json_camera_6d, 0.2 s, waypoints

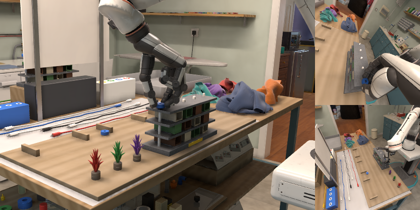R 9 -12 1020, -5 97 24, 93 -5 37, 17, tips 19 45 176, 34 83 177, 9 84 177, -14 61 79, -31 59 72. Base. Camera 1233, 3 -97 -23
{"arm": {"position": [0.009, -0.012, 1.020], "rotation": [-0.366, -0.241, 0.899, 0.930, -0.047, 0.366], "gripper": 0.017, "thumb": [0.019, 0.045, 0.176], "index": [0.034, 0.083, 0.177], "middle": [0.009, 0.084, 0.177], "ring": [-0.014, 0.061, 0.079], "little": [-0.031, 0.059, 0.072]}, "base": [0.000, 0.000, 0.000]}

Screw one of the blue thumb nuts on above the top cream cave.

{"arm": {"position": [0.010, -0.011, 1.020], "rotation": [0.070, -0.226, 0.972, 0.997, 0.053, -0.059], "gripper": 0.002, "thumb": [0.025, 0.064, 0.170], "index": [0.033, 0.076, 0.175], "middle": [0.009, 0.079, 0.175], "ring": [-0.015, 0.060, 0.080], "little": [-0.031, 0.059, 0.072]}, "base": [0.000, 0.000, 0.000]}
